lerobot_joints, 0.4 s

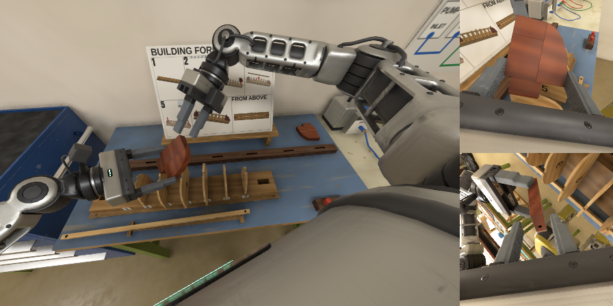R joints 83 44 -81 97 -50 73 -152, 401 -54 249, -32 68 -66, 18 -64 -75, 40. L joints 39 54 -60 117 120 -33 -78, 371 23 187, 8 -96 -26, -98 -3 -21, 81. Torso joints 486. Base. Head -25 52. Camera 108 -32 505, 56 -26 -78, -43 -91 0
{"right_j1.pos": 82.9, "right_j2.pos": 43.6, "right_j3.pos": -81.4, "right_j4.pos": 96.9, "right_j5.pos": -50.2, "right_j6.pos": 72.6, "right_j7.pos": -151.7, "right_grip.pos": 36, "left_j1.pos": 38.9, "left_j2.pos": 53.6, "left_j3.pos": -60.2, "left_j4.pos": 117.2, "left_j5.pos": 120.2, "left_j6.pos": -32.7, "left_j7.pos": -77.7, "left_grip.pos": 74, "t1.pos": 485.7, "forward.pos": 0.0, "left.pos": 0.0, "turn_left.pos": 0.0, "pan.pos": -25.2, "tilt.pos": 51.5}

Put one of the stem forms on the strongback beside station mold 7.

{"right_j1.pos": 80.0, "right_j2.pos": 42.0, "right_j3.pos": -82.8, "right_j4.pos": 100.1, "right_j5.pos": -53.4, "right_j6.pos": 67.2, "right_j7.pos": -150.2, "right_grip.pos": 36, "left_j1.pos": 38.9, "left_j2.pos": 53.6, "left_j3.pos": -60.2, "left_j4.pos": 117.1, "left_j5.pos": 120.1, "left_j6.pos": -32.7, "left_j7.pos": -77.7, "left_grip.pos": 65, "t1.pos": 485.7, "forward.pos": -0.2, "left.pos": 0.0, "turn_left.pos": 0.0, "pan.pos": -25.1, "tilt.pos": 51.5}
